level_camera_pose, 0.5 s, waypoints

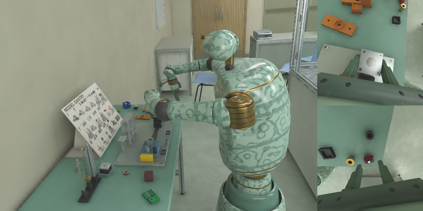R 81 656 1725, 20 98 4, -14 -1 99, 40. L -54 646 1431, 8 81 57, 99 0 -15, 50. Base. Camera 704, -3 37 93, 100 8 0
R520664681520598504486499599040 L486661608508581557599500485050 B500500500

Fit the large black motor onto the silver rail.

L487666608508581558599500486040
